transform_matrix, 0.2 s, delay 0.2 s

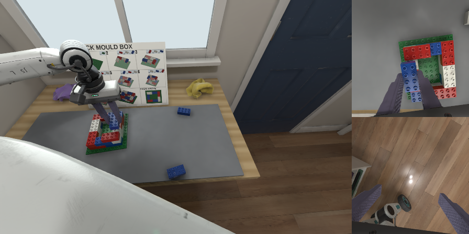R 271 -500 121, 0 0 -100, -71 -71 0, 128. L 353 380 106, 0 0 -100, -54 84 0, 30. Base. Head 22 51. Camera 140 29 531, 58 24 -78, 38 -93 0
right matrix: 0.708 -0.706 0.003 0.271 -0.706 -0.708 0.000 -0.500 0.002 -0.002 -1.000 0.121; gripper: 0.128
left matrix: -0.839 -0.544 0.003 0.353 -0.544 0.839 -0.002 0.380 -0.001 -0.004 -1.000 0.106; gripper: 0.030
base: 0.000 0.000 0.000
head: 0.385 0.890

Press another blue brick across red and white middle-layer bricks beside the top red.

right matrix: 0.708 -0.706 0.002 0.271 -0.706 -0.708 -0.001 -0.500 0.002 -0.001 -1.000 0.121
left matrix: -0.842 -0.540 0.002 0.351 -0.540 0.842 0.000 0.387 -0.001 -0.001 -1.000 0.102; gripper: 0.000
head: 0.383 0.890
